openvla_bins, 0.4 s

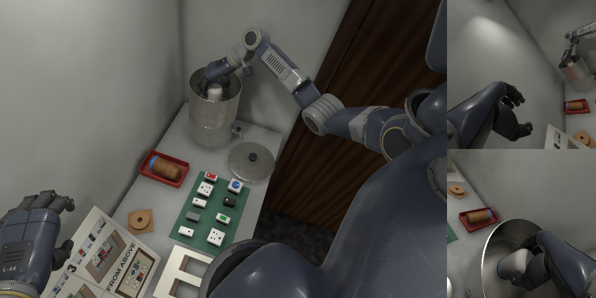R -32 -197 989, -9 58 81, -100 -2 -9, 45, tips 15 16 124, 21 75 125, 4 77 125, -12 72 122, -28 90 109. L -250 123 444, -17 9 98, 10 99 -7, 43, tips 15 -18 124, 21 -76 125, 4 -76 125, -13 -77 122, -27 -79 110. Base. Camera 1638, 9 -58 -81

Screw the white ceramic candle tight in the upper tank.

128 128 128 128 128 128 78 129 139 123 128 121 126 128 123 126 128 127 128 128 125 129 128 128 128 128 128 128 115 128 128 128 128 128 128 128 128 128 128 128 128 128 128 128 128 128 128
